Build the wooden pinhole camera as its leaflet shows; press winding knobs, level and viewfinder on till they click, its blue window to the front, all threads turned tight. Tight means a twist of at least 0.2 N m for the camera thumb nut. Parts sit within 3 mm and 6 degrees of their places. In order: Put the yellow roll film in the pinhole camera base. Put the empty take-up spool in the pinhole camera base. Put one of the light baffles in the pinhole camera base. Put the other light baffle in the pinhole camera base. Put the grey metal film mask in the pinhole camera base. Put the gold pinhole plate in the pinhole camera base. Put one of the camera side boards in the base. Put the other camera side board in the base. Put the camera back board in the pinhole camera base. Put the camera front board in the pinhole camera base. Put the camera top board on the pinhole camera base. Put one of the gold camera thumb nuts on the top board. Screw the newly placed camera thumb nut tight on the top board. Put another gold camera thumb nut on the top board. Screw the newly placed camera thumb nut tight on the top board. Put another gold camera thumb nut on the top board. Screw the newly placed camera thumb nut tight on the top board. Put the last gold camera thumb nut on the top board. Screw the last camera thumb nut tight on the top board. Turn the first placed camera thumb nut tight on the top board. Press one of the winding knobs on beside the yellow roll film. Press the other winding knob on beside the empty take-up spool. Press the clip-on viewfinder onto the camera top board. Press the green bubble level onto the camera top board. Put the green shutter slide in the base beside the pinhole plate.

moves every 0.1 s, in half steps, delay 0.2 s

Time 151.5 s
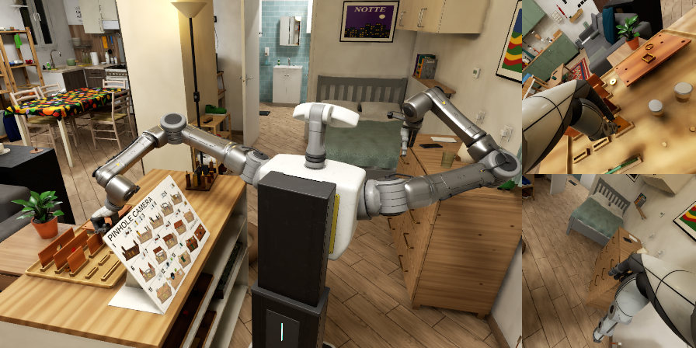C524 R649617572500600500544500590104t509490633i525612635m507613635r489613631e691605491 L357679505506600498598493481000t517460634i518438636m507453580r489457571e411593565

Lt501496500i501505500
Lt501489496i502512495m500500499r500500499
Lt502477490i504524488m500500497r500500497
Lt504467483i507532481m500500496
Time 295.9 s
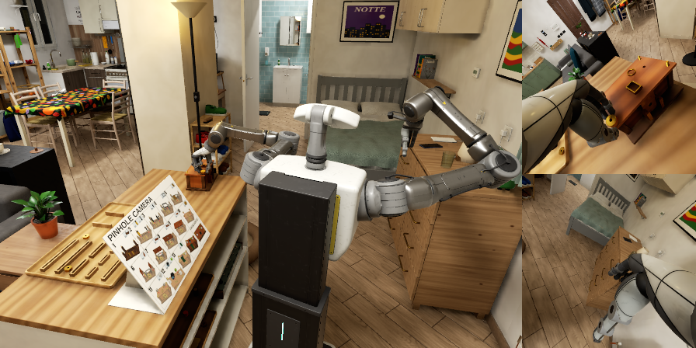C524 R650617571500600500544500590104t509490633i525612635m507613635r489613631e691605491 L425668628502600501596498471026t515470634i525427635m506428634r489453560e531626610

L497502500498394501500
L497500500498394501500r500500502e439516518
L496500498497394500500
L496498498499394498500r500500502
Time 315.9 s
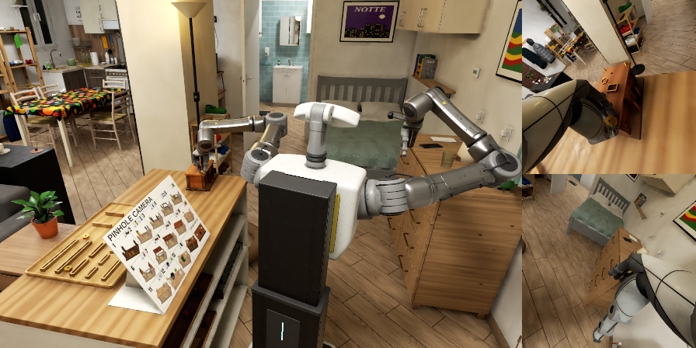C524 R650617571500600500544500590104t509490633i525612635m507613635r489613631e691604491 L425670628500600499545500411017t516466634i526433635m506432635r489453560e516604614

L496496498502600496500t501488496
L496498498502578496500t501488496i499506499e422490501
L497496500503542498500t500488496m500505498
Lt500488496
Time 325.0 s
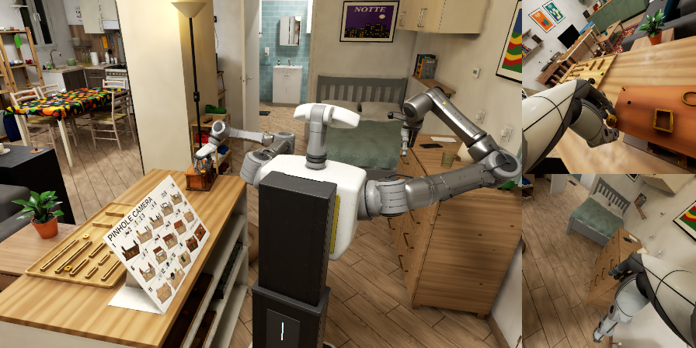C524 R650617572500600500544500590104t509490633i525612635m507613635r489613631e691605491 L425669629500600501573500569027t515471634i526428636m507427635r489456570e526626612

L496498498499422498500e424480517
L498500497500458497500
L500496497500488497500
hold
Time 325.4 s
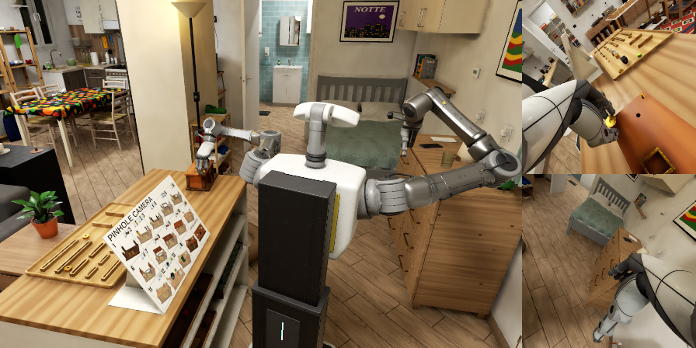C524 R649617572500600500544500590104t509490633i525612635m507613635r489613631e691604491 L424669629499600500522500598027t515471634i525428636m507428635r489457571e510625616

hold
Lt500497500i500504500m500503500
L499498496t501496500i500505500m500505500
L499498496t501496500i500505500
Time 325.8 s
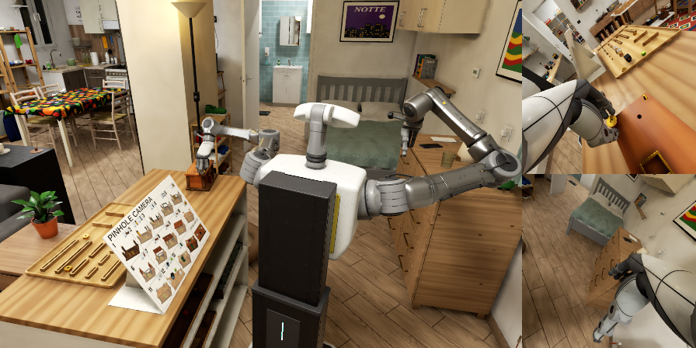C524 R650617572500600500544500590104t509490633i525612635m507613635r489613631e691604491 L425669629500600500520500598027t515471634i525428636m507428635r489457571e508624616

Lt501496500i500506500m500505500
Lt500501500i500501500m500505500
Lt500495499i500504499m500502499
Lt502481494i499510496m500507496r500500497
Lt503475492i498513496m500510495
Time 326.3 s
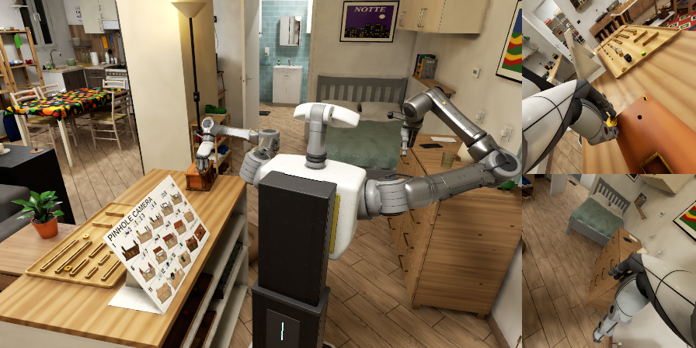C524 R650617571500600500544500590104t509490633i525612635m507613635r489613631e691604491 L424669628500600500520500598020t515469634i526433636m507433636r489457571e508624616

Lt502477492i498512496r500500497
Lt502477492i497513496m499511496r500500497
Lt502477492r500500497
L499502498500502500500t502477492r500500497
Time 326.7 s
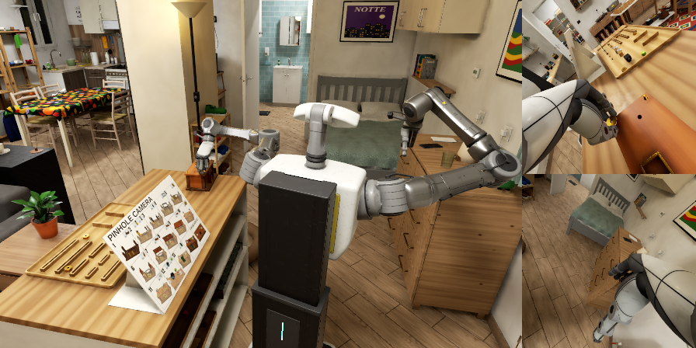C524 R650617572500600500544500590104t509490633i525612635m507613635r489613631e691605491 L425669628500600500520500598016t516466634i526434636m507434635r489456568e508624616

L499506498500506500500t502477492r500499497
L499506498500518500500t502475491i498513495m500511495r500499497
L499504498502530499500t503472489i498515494m500512494r500499497
L499504498502538499500t503469487i498517493m500513493
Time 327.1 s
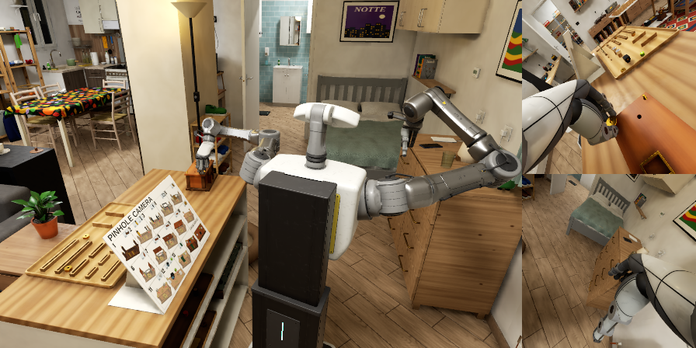C524 R650617571500600500544500590104t509490633i525612635m507613635r489613631e691604491 L424669628500600500523500597016t516466634i525434636m506434635r489456564e508624616

L499504498500540500500t503468486m500514493r500499498
L499504498500540500500t503468487e538510491
L499504498500540500500t503468487i496517494m499514494r500498499
L499504498500540500500t503468487e539500490
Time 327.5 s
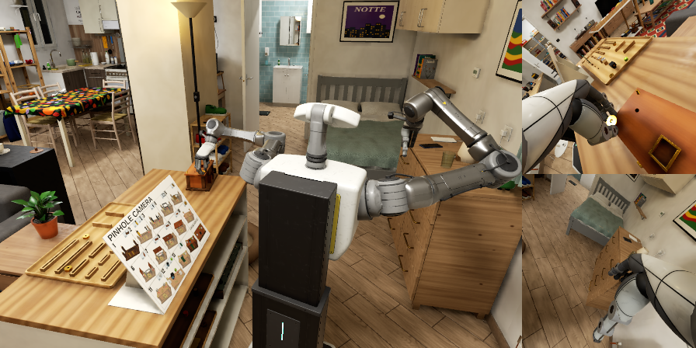C524 R650617571500600500544500590104t509490633i525612635m507613635r489613631e691605491 L425669628501600500547499588015t516466634i527435635m507435634r489455561e514626615

L497504500500540500500t504468486
L499504498500540500500t504468486
L497504500501540502500t503468486i496518493m500512494
L498504501501540502500t503468487
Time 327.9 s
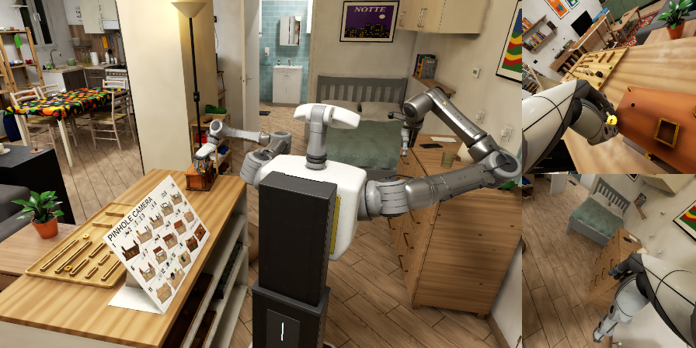C524 R650617571500600500544500590104t509490633i525612635m507613635r489613631e691605491 L425669628501600500569499572015t516466634i526434636m506436634r489453560e521626613

L498504501500540500500t503469487
L498504501500540500500t503469487e529490489
L498504501500540500500t503469487
L500502500500540500500t503468487m499512495
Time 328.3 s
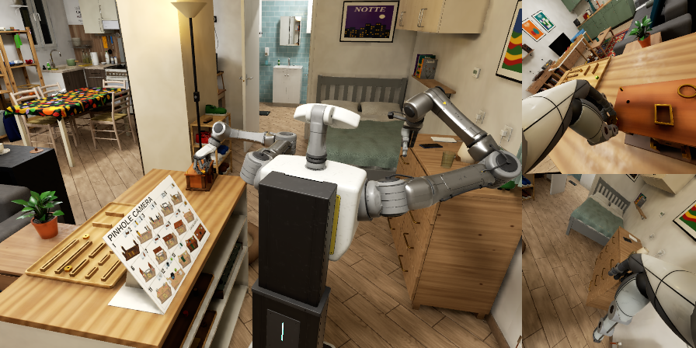C524 R650617571500600500544500590104t509490633i525612635m507613635r489613631e691605491 L425669628501600500587499550015t516465634i525434636m507435634r489453560e527626611

L500502500500540500500t503469487
L500504500501540502500t503469487
L500504500501540502500t503469487e512472496
L500504500500540500500t503469487
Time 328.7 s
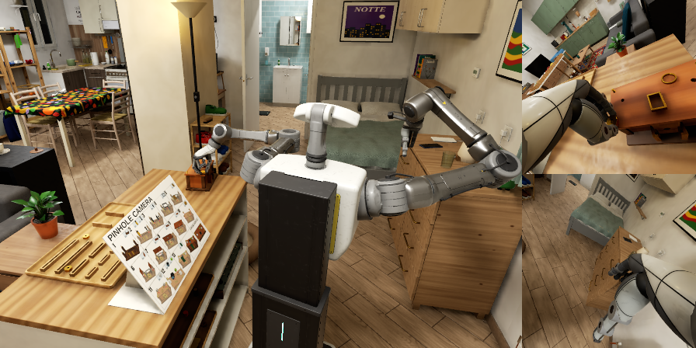C524 R650617571500600500544500590104t509490633i525612635m507613635r489613631e691604491 L425669628501600500597499524015t516465634i525433636m507435634r489453560e531622610

L500504500500540500500t503469487
L500504500500540500500t503469487
L500502500500540500500t503469487e494448499
L500502500499540498500t503469487
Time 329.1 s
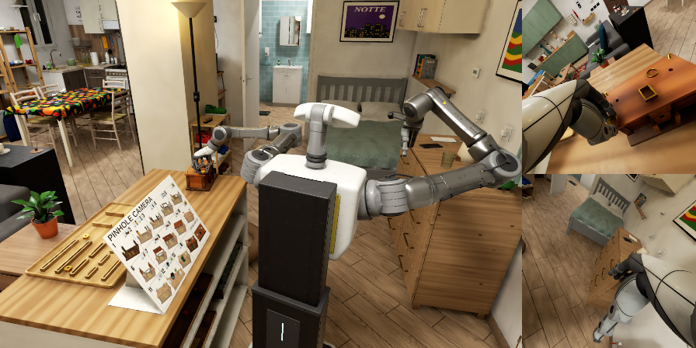C524 R650617571500600500544500590104t509490633i525612635m507613635r489613631e691604491 L425669628500600500600500497015t516465634i525433636m507435634r489453560e533615609

L500504500502540499500t503469487
L500504500502540499500t503469487
L500502500500540500500t503469487
L502504499499540498500t503469487e472460502
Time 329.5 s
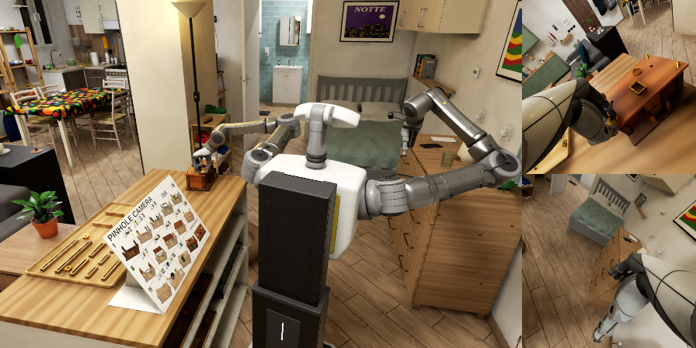C524 R650617571500600500544500590104t509490633i525612635m507613635r489613631e691605491 L424669628500600501595500470014t516465634i525433636m507436634r489453560e530604609

L502504499500540497500t503469487
L502504499500540497500t503469487
L502502499500540500500t503469487i497520492m499511495
L502502499500540500500t503469487
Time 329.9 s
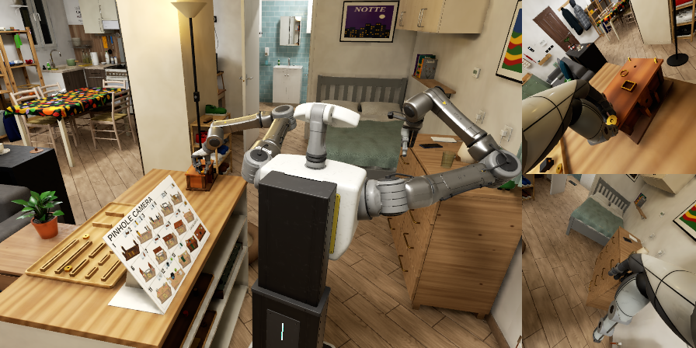C524 R650617571500600500544500590104t509490633i525612635m507613635r489613631e691604491 L424669628500600500583500445014t516465634i525433636m507436634r489453560e525595610

L502502499502542499500t503469487
L499502498500542497500t502469487e457490508
L500502497500542497500t502469487
L500502497502540499500t502470487
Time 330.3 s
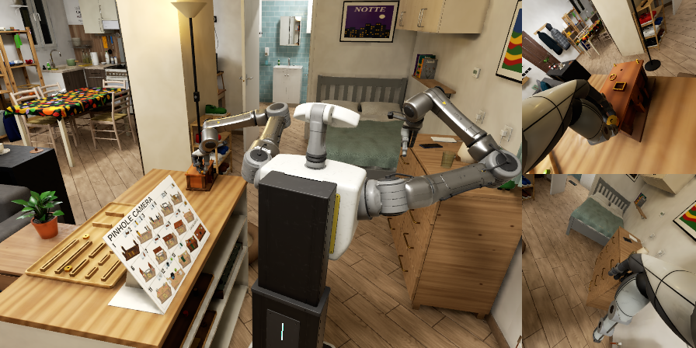C524 R650617571500600500544500590104t509490633i525612635m507613635r489613631e691605491 L424669628500600500565501424014t516465634i524433636m506437634r489453560e518593611

L500502497500540500500t502469487m500509496
L502502499500542500500t502470487e462492505
L502502499499542498500t502470487
L500502497500542497500t502470487
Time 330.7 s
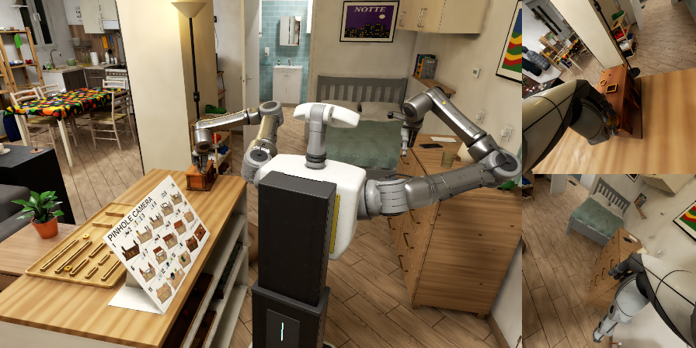C524 R650617571500600500544500590104t509490633i525612635m507613635r489613631e691605491 L424669628500600500542501409014t516465634i524432636m506438634r489453560e510591613

L500502497499540498500t501470487i498522492m500508496
L500502497500532500500t501470487
L502502496500522500500t501470487
L502502496500516500500t501470487m500507497
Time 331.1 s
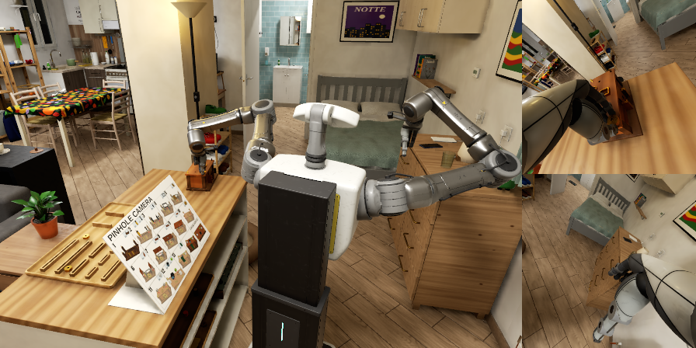C524 R650617571500600500544500590104t509490633i525612635m507613635r489613631e691605491 L424669628500600500517500401014t516464633i525431636m506438634r489453560e502590613

L503502498499516498500t501470487i497523491
L500502497499516498500t501470487
L499498498500498500500t501471488
Lt500471488
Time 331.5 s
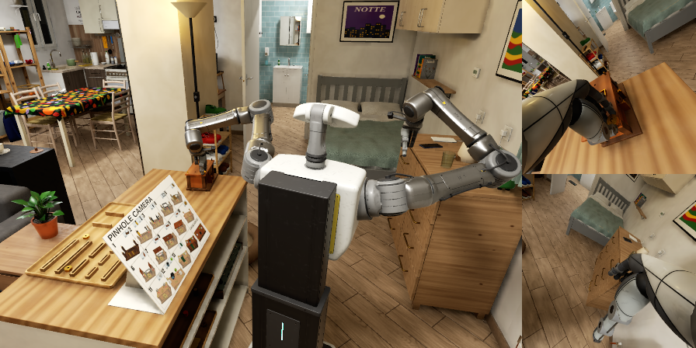C524 R650617571500600500544500590104t509490633i525612635m507613635r489613631e691605491 L424669628500600500506500400013t516464633i525431636m505438634r489453560e499590614

Lt500470487
Lt500470488
Lt500470488
Lt500475490i498520493m500506497
L500498497t500489497i499509498m500503499
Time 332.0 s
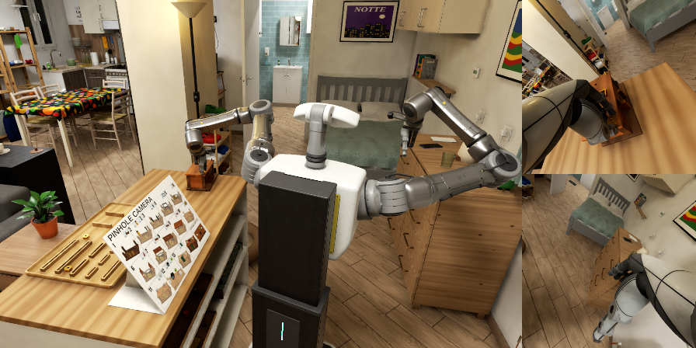C524 R650617572500600500544500590104t509490633i525612635m507613635r489613631e691605491 L424669628500600501509501400014t516464633i525431636m505438634r489453560e499590614

L502498496t500501500i499500500m500499500
L503498498i499499500
L505498497t500501500i499499500m500499500
L505498497500496500500m500499500
L505498497500486500500t500502500i500498500m500498500
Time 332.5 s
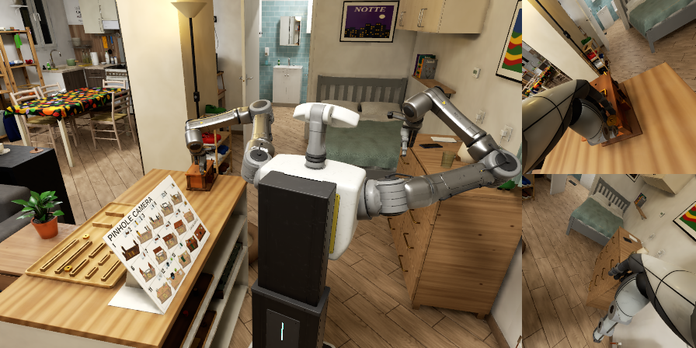C524 R650617572500600500544500590104t509490633i525612635m507613635r489613631e691605491 L424669628500600500509501400017t516466634i525429637m505436634r489453560e499590614

L503498498500462500500t499505500i500496499m501494500r500501502
L503498498500436500500i500497499m501492500r500503506e570504492
L503498498500420500500i500500499m502492500r500503507
L503498498498418501500m501497501r500502507
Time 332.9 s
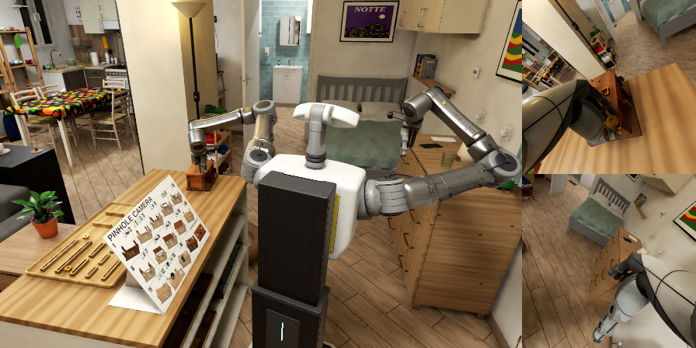C524 R649617572500600500544500590104t509490633i525612635m507613635r489613631e691605491 L425669628500600500526500404025t515470634i525426636m506431634r489454562e503591613

L502498499500442503500m501500501r500501505
L499498498500474503500r500500503
Lm500501500
Li501501500r500500501
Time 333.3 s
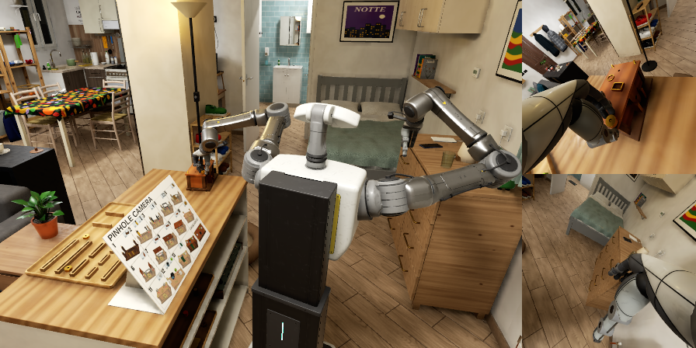C524 R650617572500600500544500590104t509490633i525612635m507613635r489613631e691605491 L425669628500600500567500426029t515471634i525427635m507427635r489457570e518593611

L499498498
hold
hold
L500500500
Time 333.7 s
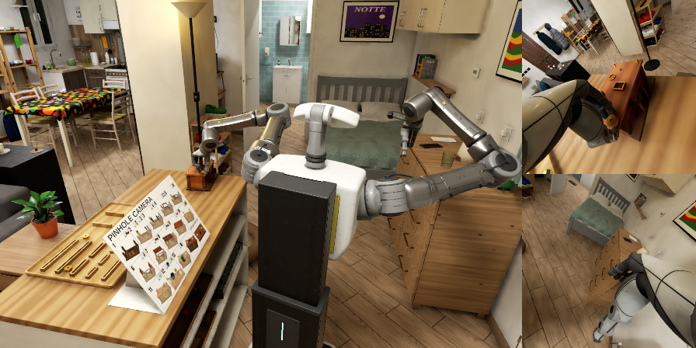C524 R650617571500600500544500590104t509490633i525612635m507613635r489613631e691605491 L425669628500600500567500426028t515471634i526428635m507427635r489457571e519593611

hold
hold
hold
Lt500499500i500503500m500503500
L500496497502498499500t501496500i500505500m500505500
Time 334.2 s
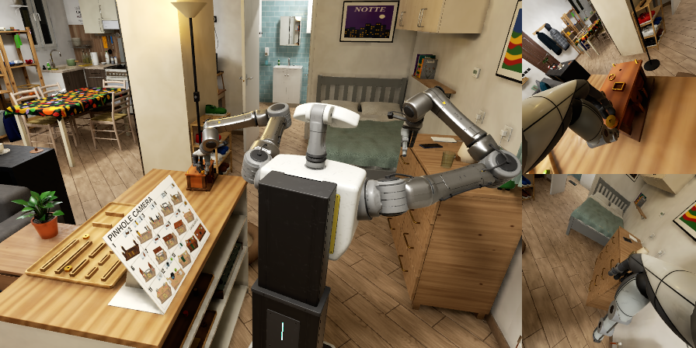C524 R650617572500600500544500590104t509490633i525612635m507613635r489613631e691605491 L425669628500600500567500426028t515471634i526428635m507427635r489457571e519593611

Lm500505500
Li500505500m500502500
Lt500497501i499500500m500500499
hold
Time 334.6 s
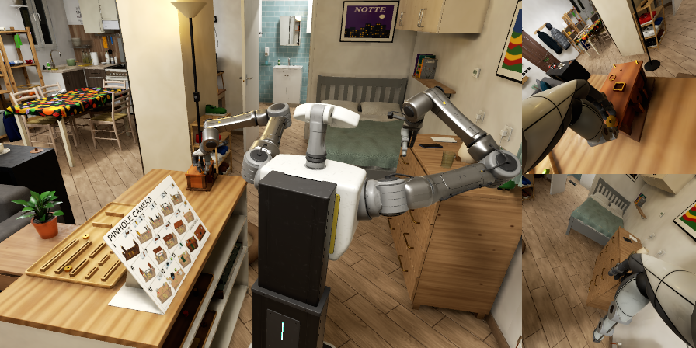C524 R650617572500600500544500590104t509490633i525612635m507613635r489613631e691605491 L425669628500600500568500427020t516468634i526432636m507431636r489457571e519593611

Lt501496500
Lt501492497i499507498m500506498r500500499
Lt501485495i499511497m499510497r500500497
Lt502479491i498515495m499513495
L499498498t502478492r500500497
Lt502477492r500500497
Lt502476491i498513496m500512495r500500497
L500502497t502475491r500500497
